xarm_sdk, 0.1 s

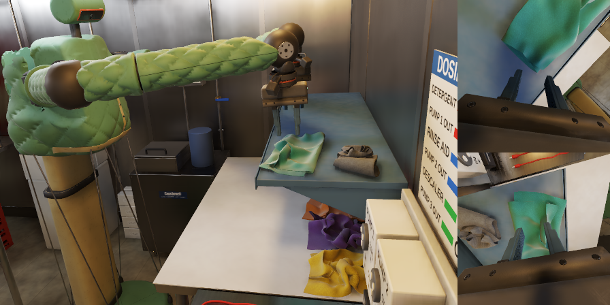R 968 -405 1356, 6 5 -100, -100 -7 -6, 37. L 950 -157 1363, 4 -10 -99, -90 -44 0, 42. Base. Camera 1104 -1337 1646, -29 89 -34, 96 28 -8
right.set_servo_cartesian([968.2, -405.2, 1355.5, -176.5, 2.7, -85.7])
right.set_gripper_position(286)
left.set_servo_cartesian([950.2, -157.1, 1362.6, 179.9, -6.1, -64.0])
left.set_gripper_position(325)
base.move(0.0, 0.0, 0.0)

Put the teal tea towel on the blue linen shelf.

right.set_servo_cartesian([962.5, -405.6, 1351.4, -177.2, 3.7, -85.8])
left.set_servo_cartesian([949.0, -158.8, 1357.2, 180.1, -6.8, -55.8])
